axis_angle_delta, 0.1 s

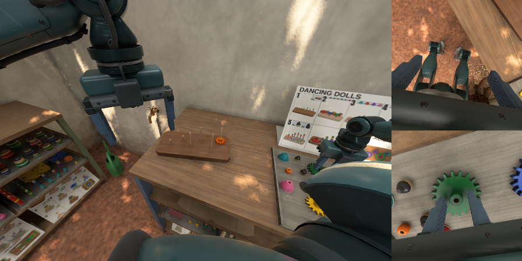R 202 -633 39, 0 0 -100, -70 -71 0, 36. L 352 -14 311, 0 0 -100, 0 -100 0, 110. Base. Camera 109 -33 484, 72 -30 -62, -39 -92 0

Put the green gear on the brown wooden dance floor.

right position: 0.0 0.1 -0.6; rotation: -0.49 -0.86 -0.10 0.1
left position: 0.0 0.0 0.0
